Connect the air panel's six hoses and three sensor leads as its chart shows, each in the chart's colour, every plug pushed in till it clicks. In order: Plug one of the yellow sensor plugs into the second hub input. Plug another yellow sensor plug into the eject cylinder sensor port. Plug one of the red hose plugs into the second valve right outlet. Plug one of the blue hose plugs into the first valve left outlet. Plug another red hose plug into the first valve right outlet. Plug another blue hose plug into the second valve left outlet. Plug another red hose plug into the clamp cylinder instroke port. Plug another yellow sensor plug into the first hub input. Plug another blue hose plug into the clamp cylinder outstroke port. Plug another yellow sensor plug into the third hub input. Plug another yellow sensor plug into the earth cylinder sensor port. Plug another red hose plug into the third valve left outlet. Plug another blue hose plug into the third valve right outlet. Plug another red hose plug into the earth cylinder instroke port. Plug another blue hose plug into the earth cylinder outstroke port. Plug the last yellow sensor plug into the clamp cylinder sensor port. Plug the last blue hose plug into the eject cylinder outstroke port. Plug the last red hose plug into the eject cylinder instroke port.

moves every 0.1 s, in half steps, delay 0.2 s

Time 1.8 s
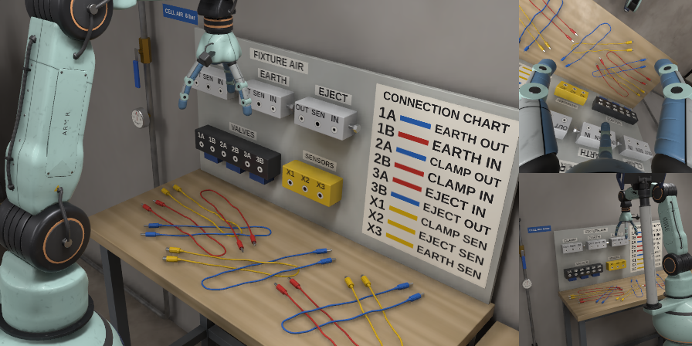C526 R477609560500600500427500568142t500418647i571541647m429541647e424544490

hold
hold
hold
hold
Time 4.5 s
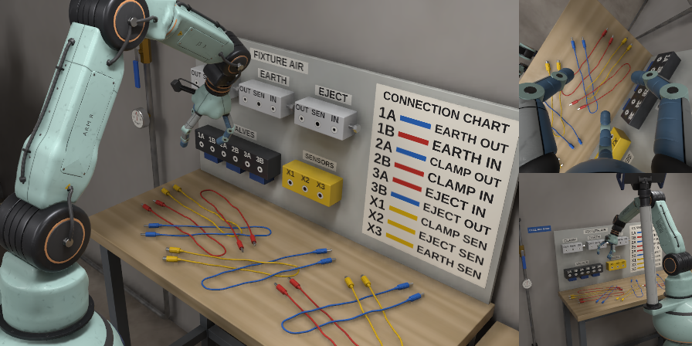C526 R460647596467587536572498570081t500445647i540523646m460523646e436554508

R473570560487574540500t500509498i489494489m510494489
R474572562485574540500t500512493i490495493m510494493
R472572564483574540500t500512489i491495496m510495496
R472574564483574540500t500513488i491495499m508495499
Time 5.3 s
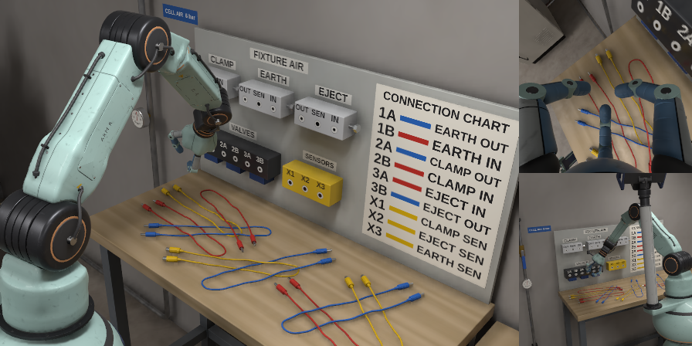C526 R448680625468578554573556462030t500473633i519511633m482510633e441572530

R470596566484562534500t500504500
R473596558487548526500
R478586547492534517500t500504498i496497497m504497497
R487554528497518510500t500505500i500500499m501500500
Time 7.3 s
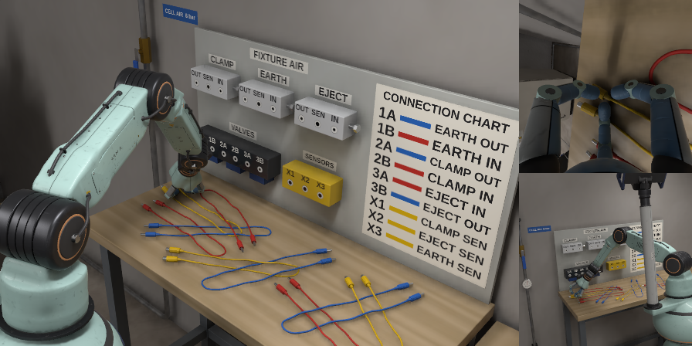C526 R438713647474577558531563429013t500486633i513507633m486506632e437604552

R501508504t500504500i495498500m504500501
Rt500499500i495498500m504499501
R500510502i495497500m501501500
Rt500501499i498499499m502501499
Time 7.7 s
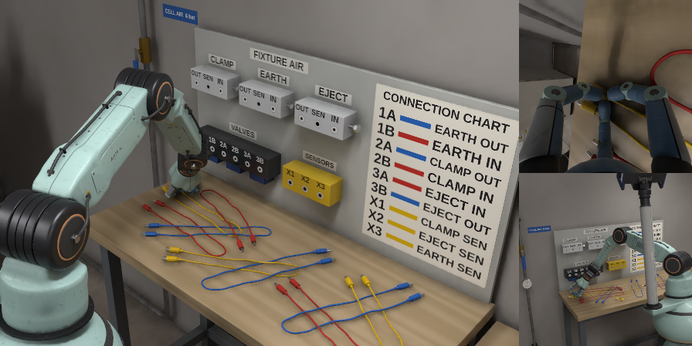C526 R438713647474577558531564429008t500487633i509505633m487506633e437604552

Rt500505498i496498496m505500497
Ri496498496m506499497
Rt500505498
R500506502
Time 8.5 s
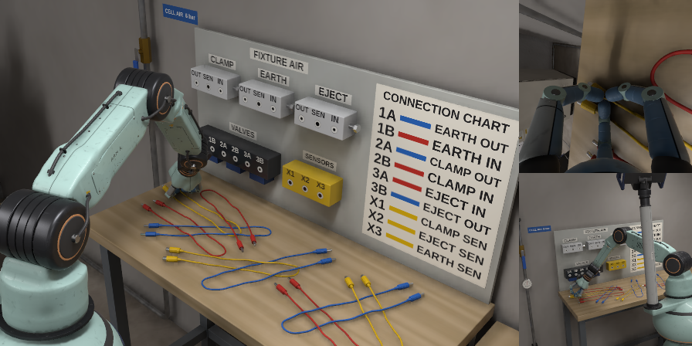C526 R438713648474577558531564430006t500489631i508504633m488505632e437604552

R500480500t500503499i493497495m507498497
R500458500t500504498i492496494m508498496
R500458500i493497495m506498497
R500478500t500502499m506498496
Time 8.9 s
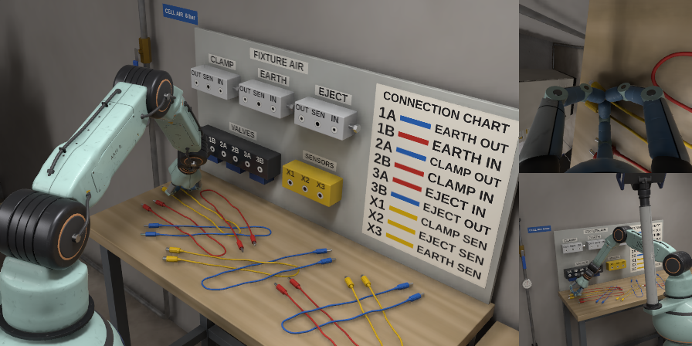C526 R438709648474577558531564430002t500492630i508503632m490504632e437600551

R500496500
hold
hold
R490450499503494496500
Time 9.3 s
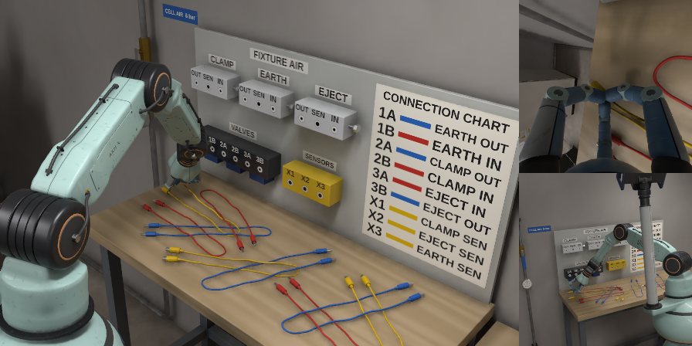C526 R438706648474577558531564430002t500492630i508503632m490504632e437598550

R480400501509488491500
R474372499512480484500t500502499i492497495m507498496
R471372496513474478500t500503498i492497494m508497495
R473368493517470472500t500504498i491496493
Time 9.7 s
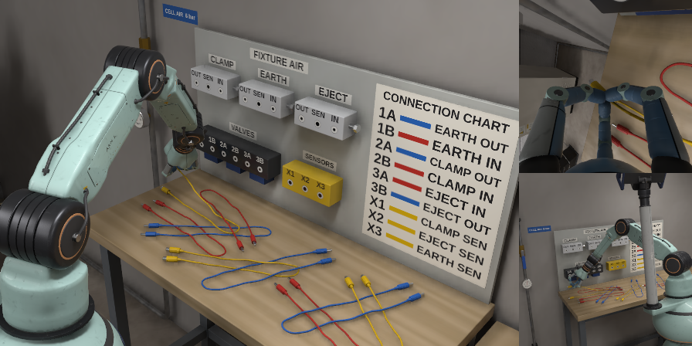C526 R434689648474576560541565436002t500492630i508503632m490504632e433586545

R475372491516466468500i490496493m509496494
R478372485517460460500
R481374478518452451500
R488384471515448446500
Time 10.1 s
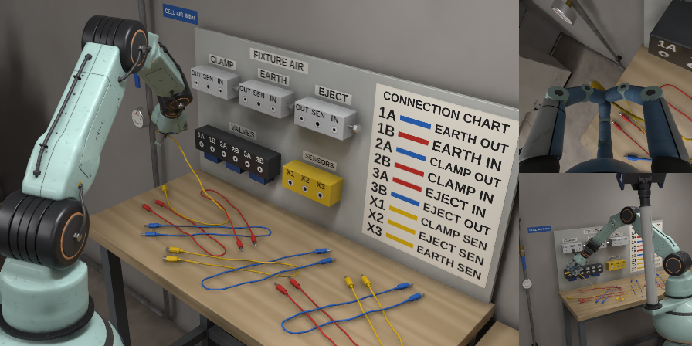C526 R429661646478574564571557458001t500492631i508503633m490504632e428569533

R498398466512446440500
R505418461510442434500
R511434458507442431500
R518452455503442429500
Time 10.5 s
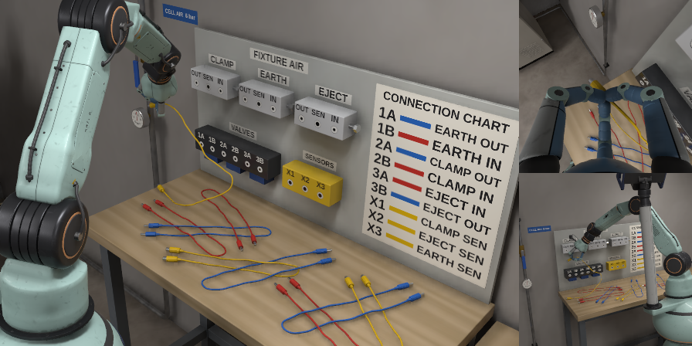C526 R428638639485575564598521498001t500492631i508503633m490504632e423557520

R522468455497444430500
R526482454493444430500
R530490452489444431500
R532502452485444431500
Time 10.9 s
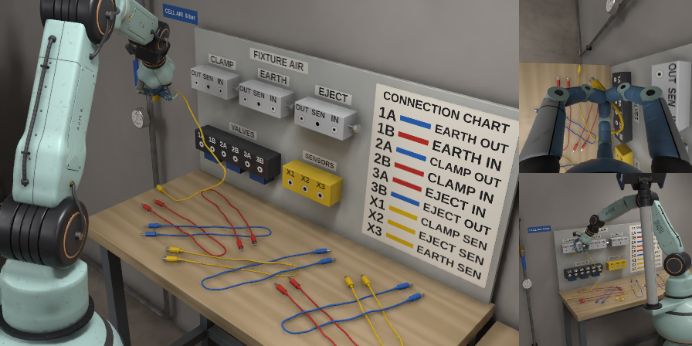C526 R433630628500580560586470540001t500492631i508503633m490504632e421551510

R536508451483444432500
R540516450477444432500
R542522450473446435500
R544528450472444435500
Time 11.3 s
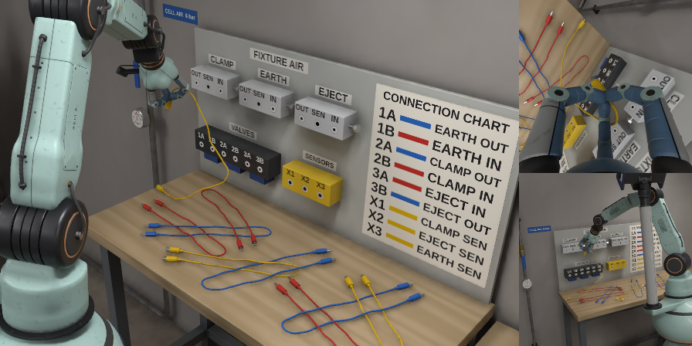C526 R442632616519583553531444577001t500492631i507503633m490504632e419548504

R546534450468444438500
R546540452464444438500
R550544451460444439500
R552548451458444443500
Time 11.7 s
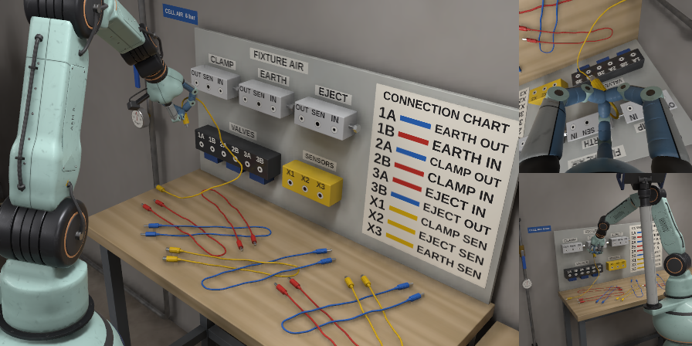C526 R451638606535582546478460589001t500493631i507503633m490504632e419547501

R554552451455444445500
R556554452453444448500
R559556454451444450500
R561558454447444452500
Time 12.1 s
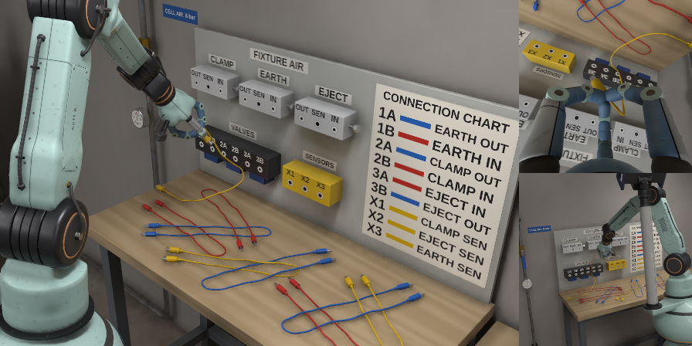C526 R464649596550578538434506575001t500492631i507503633m490504632e421548503

R562560452446444455500
R565562453446444457500
R569566455444442457500
R575568458442442459500
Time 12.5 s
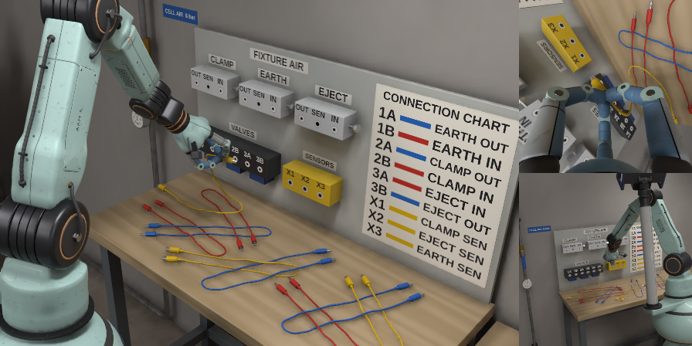C526 R477661586561573532421553530001t500493631i507503633m490504632e425551509

R582566463443444463500
R589564468445444465500
R596560478447444464500
R594548494458452469500
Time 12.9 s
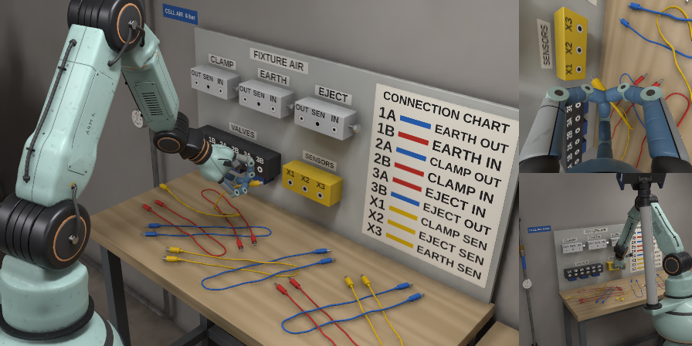C526 R498677577567567531444574463001t500493631i507503633m490504632e435559517

R590534511469462476500
R572518527482478484500
R551508536
R527502525500498498500
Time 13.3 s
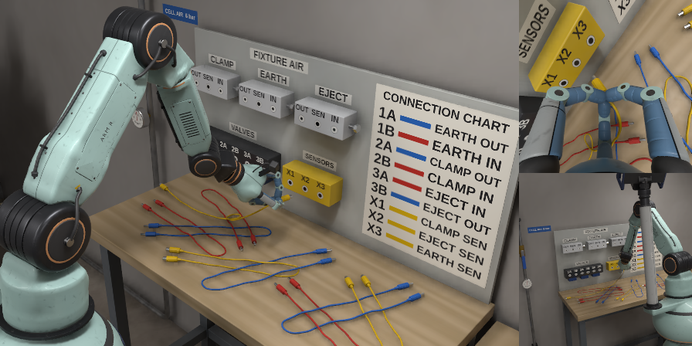C526 R514683579570563534466570437001t500493631i507503633m490504632e446568522

R509498509i491496494m508497495
Rt500503499i492496495m507498496
Rt500502499i493497495
R500500502502498500500
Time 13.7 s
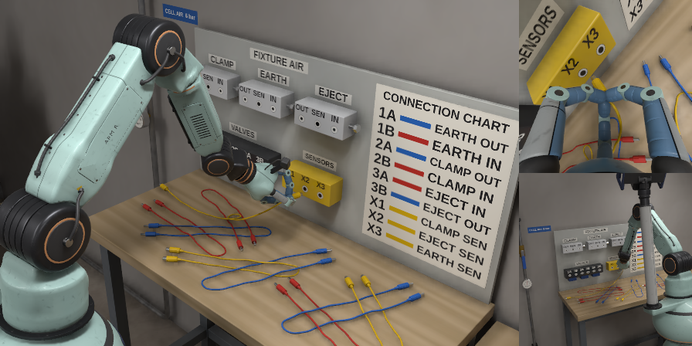C526 R517683583570563534468570437001t500493631i507503633m490504632e448570523

R509496509503486496500t500503499i492496495
R518494516505476493500
R513496510506480497500t500503498i492496494
R504498503t500504497i491495493m509497494
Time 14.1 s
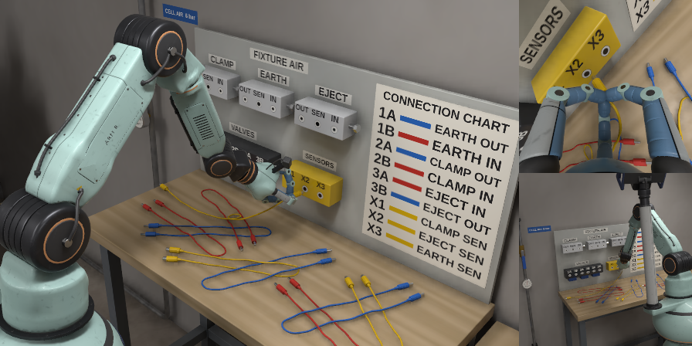C526 R519682585568560542476572435001t500493631i507503633m490504632e450570522

Rt500503498i491496494m508497495
Ri492496494
hold
R502500504
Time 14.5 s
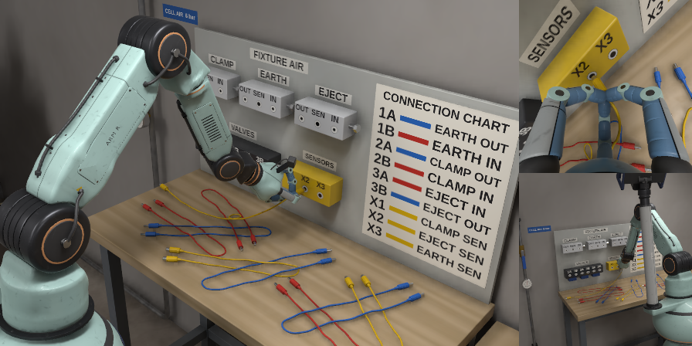C526 R519682585566560545478573436001t500493631i507503633m490504633e450570522

R505502507
R505504509
R503506510
R505502507
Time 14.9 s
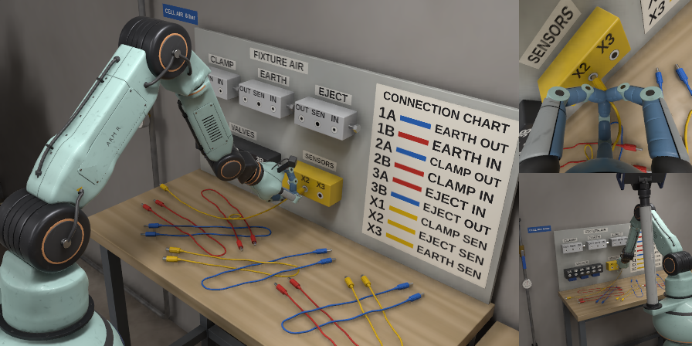C526 R520683587566560545478573436001t500493631i507503633m490504633e451571522

R507498507i491496494
Rt500504498i490495493m509497494
Rt500505497m510496493
Ri489494492
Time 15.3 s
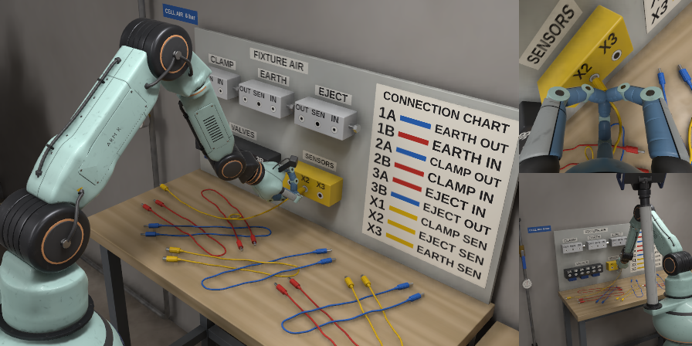C526 R521682587566560545478573436001t500493631i507504633m490504633e451571523

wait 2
R507500505
R509502509
R511500511
R512500513
R514500514
R516500516
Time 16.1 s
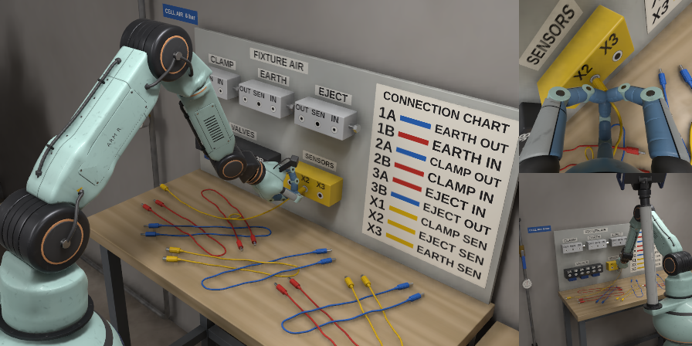C526 R521682588566560545478573436001t500494631i507505633m490505633e451572523

R516498516
R519500520
R519500520
R519500520
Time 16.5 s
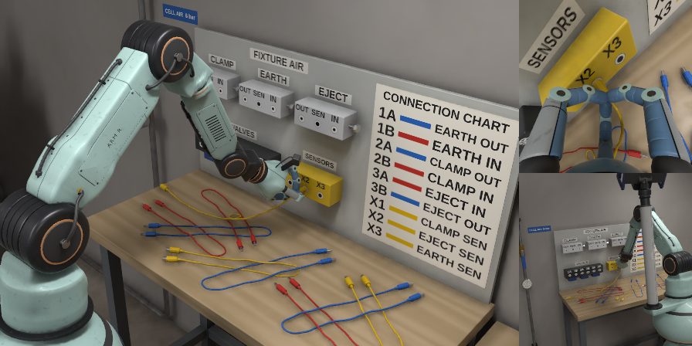C526 R522682589566560545477573435001t500495630i507507633m490506633e452573523

hold
R516502518
R509502511
R501502504
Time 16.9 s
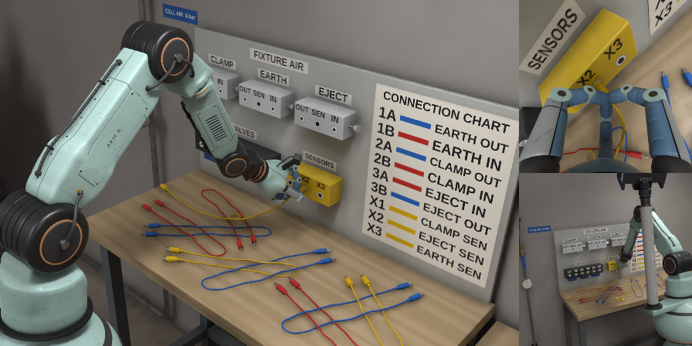C526 R523682589566560545477573435001t500496629i507508632m490507632e452573523

R498502498
R495502495
R496502497
Rt500503498i490494493m509496493
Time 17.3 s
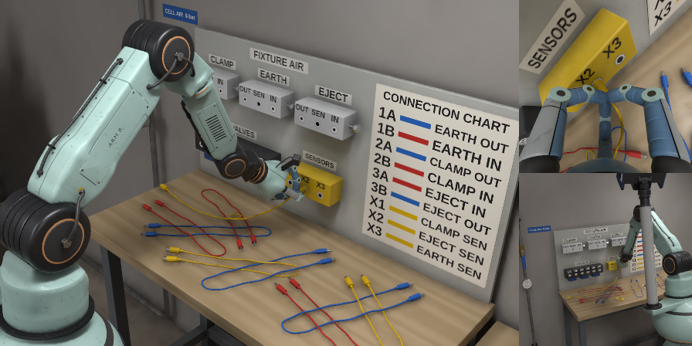C526 R522682589566560545478573436001t500494631i507505633m490504633e452572523

Rt500502499i492495494m508497495
Rt500503498i491494493m509497494
hold
Rt500500499i495497495m506499495
Rt500494501i503502498m499503498
Rt500489502i508505499m494505499
Ri509506499m493506500
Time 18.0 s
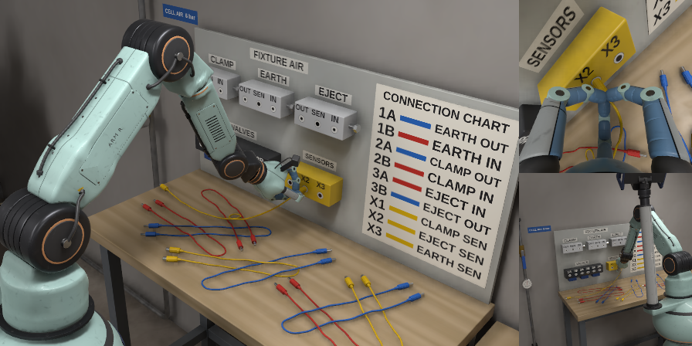C526 R522683589566560545478573436001t500493631i507504633m490503633e451572523

Ri507505501
Ri503502501m497502501
hold
R496496499
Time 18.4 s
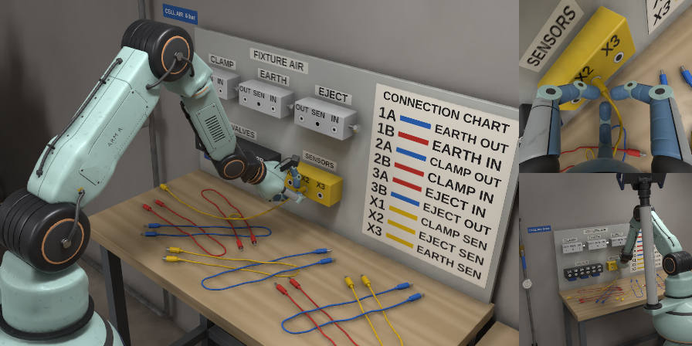C526 R522683588566560545478573436020t500482633i516509632m484509632e451572523

R476482485498500500500
R453466476496496501500
R427462483490486501500
R409470502480476503500
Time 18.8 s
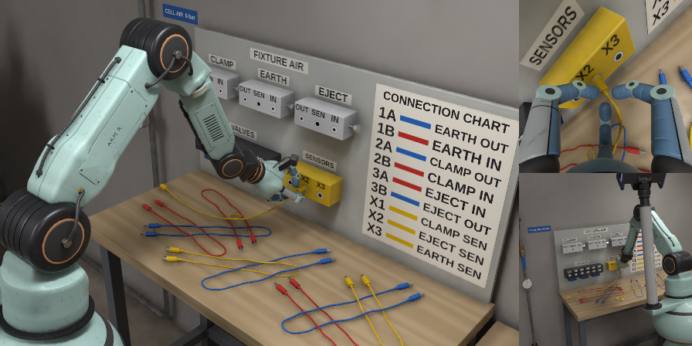C526 R517679586566560545478572435020t500482633i516509633m484509633e448567520

R402482523475466507500
R400490539475458511500
R400498551480458517500
R401506561485462522500
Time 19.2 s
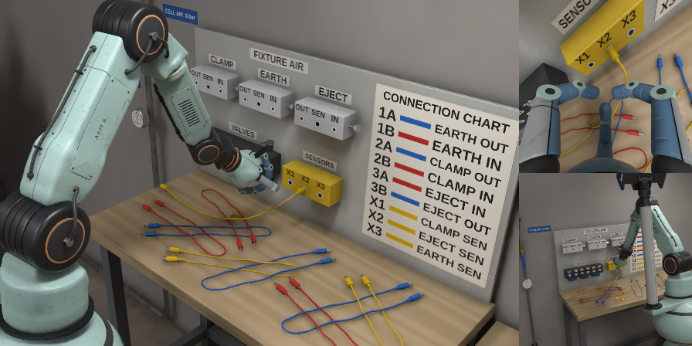C526 R499675588555569548490562422020t500482633i516509633m484509633e438559516

R404510571489464526500
R407514576494468529500
R411520578494470531500
R411522580494468531500
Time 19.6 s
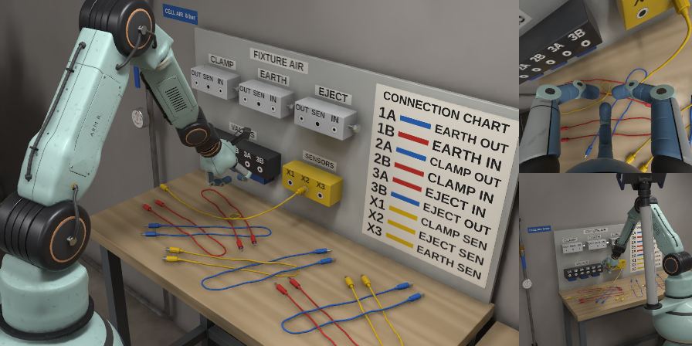C526 R475677603526581552504553415020t500482633i516509633m484509633e435560519

R414526582495464527500
R416532581497458525500
R420542581503450520500
R424548580508444515500
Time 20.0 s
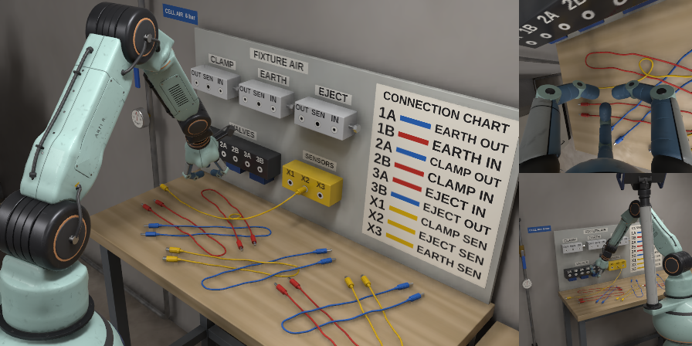C526 R458683618500586552514551415020t500482633i516509633m484509633e436569530

R425556576514444512500
R429560572515446510500
R439568560515458508500
R454572548511472507500
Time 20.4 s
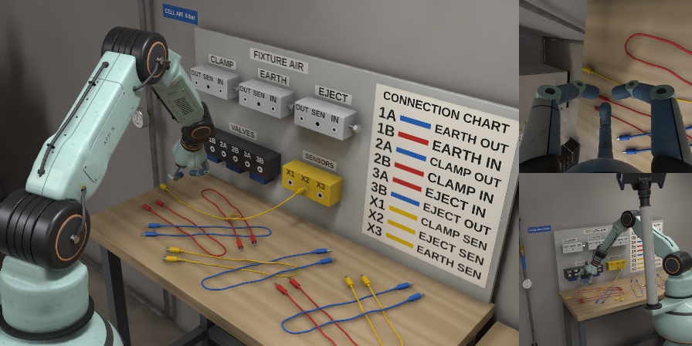C526 R441693634471582550540557428020t500482633i516509633m484509633e438586543

R473550528507486505500
hold
hold
R500500500502500500500
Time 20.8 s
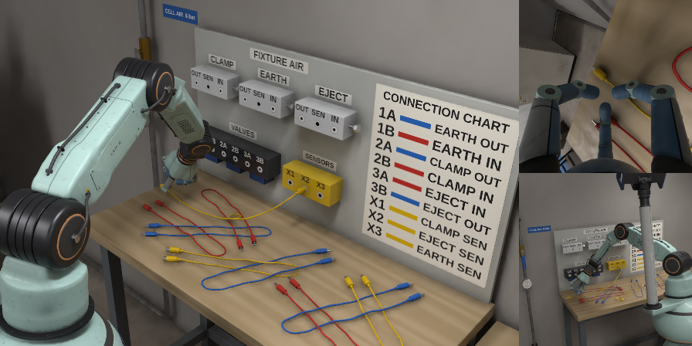C526 R432705642459578548549563440020t500482633i516509633m484509633e438598550

hold
hold
R490516513
R481532527
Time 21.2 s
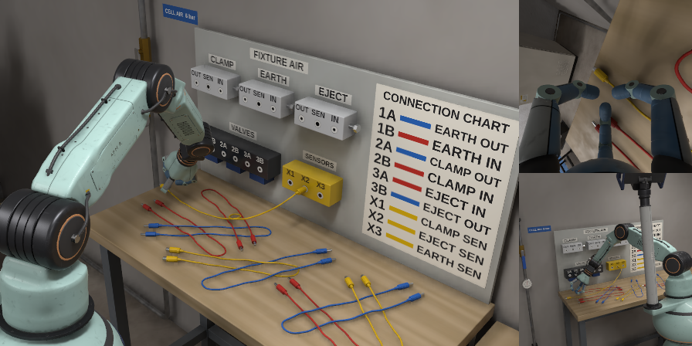C526 R432705642460577549549564441020t500482633i516509633m484509633e438598550

R480536529
R485530522
R489526511
R495522507
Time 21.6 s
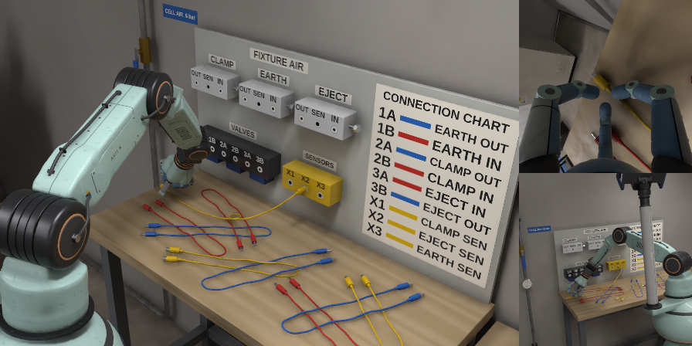C526 R429711647459577549549563440020t500482633i516509633m484509633e436606553

R499512504
R498508500m501501500
Rt500506499i496498500m505499500
hold
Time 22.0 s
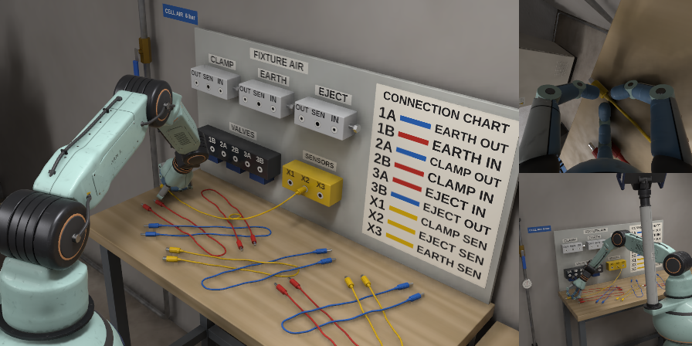C526 R428713648460577549549563441019t500482633i515508632m484508632e436608554

hold
Rt500499500i495499500m505499500
Ri496498500m504499500
Ri496498500m504498500
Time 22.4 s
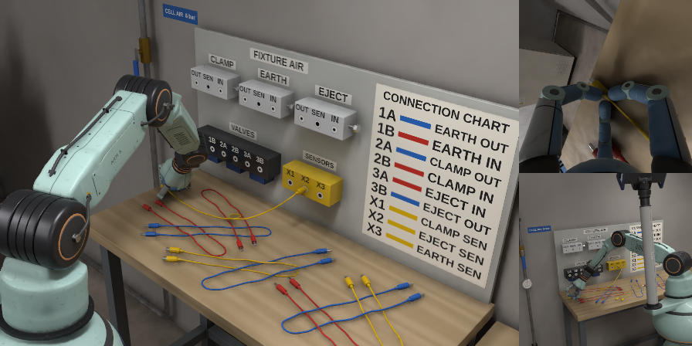C526 R427714648460577549549564441010t500487632i511506632m488506632e436608554

Ri496498500m504499500
Ri500501500m504499500
Rt500502500i497500499m502500499
R498502502t500504498i495499497m505499497
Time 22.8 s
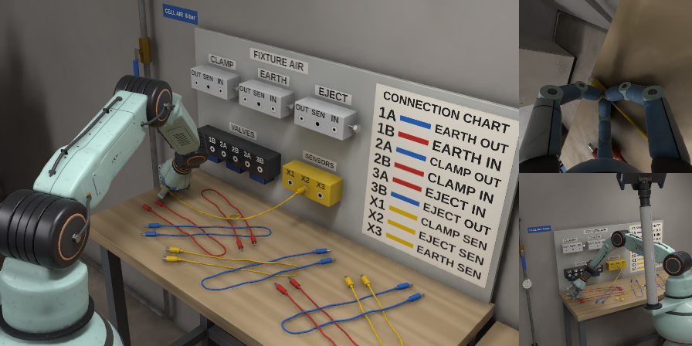C526 R428714648459577549549564441007t500485632i509504633m491504633e436609554

Rm504499497
R500500502i495498496
R500496502t500502499m505498496
R500490502i494497495
R500476500t500502499i493497495m506498495
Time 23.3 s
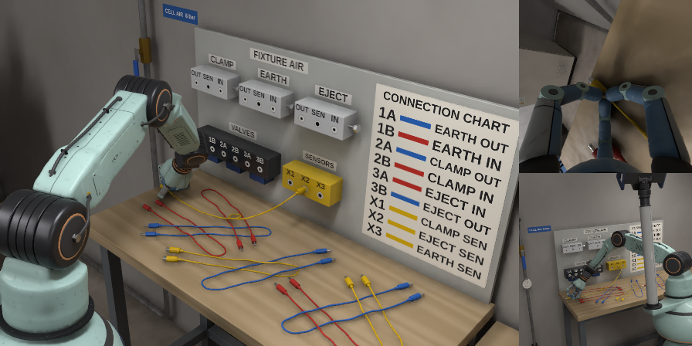C526 R427714649459577549549564441006t500487631i509504633m491504633e436608554

R500458498t500504498i492497495m507497495
R500460498i491497495m508497495
R500478500t500504498i491496494m509497494
Rt500503499i490496494m510497494
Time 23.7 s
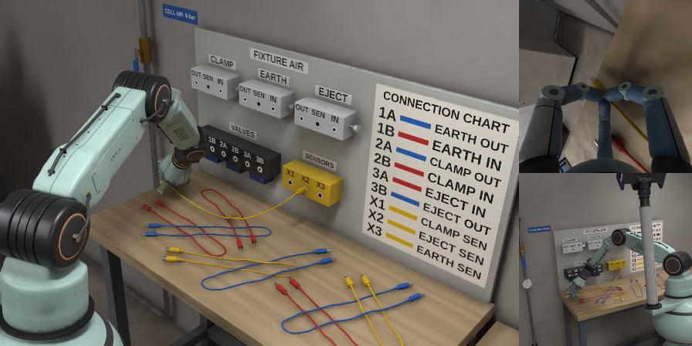C526 R427706648460577549549564441003t500490630i508503632m491503632e435603553

hold
Rm510497494
Rt500503499i489497493
R507482493500504502500m511497493
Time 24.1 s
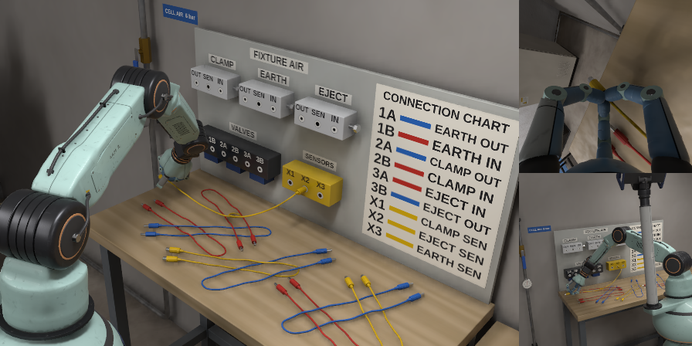C526 R427706649459577549549564441002t500491629i508502632m491502632e435603552

R521444477501510504500
R537412459501520506500i489496493
R551408439501528510500
R563414425504534512500
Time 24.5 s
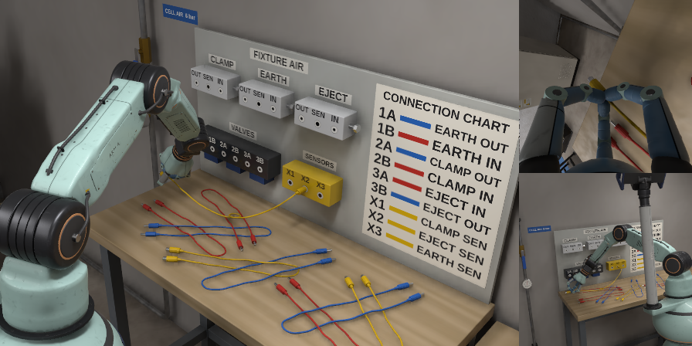C526 R431698645461576552545565438001t500491630i508502633m491502633e437592547

R568424421504536512500
R572428418502538514500
R570434416502538514500
R571436412502540514500
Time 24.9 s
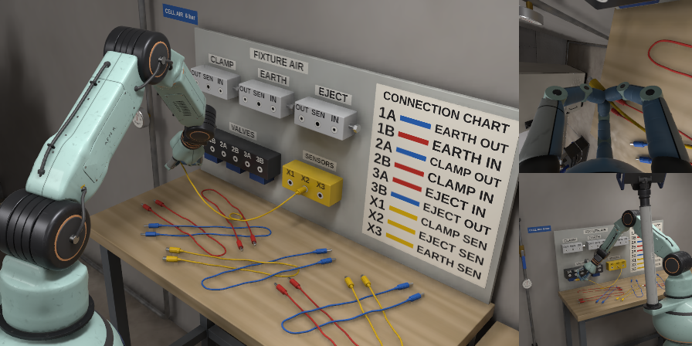C526 R444680630469572563522570432001t500491630i508502633m491502633e440572531

R573440412502540514500
R576444414502540514500
R578446415502542514500
R578448417504542516500
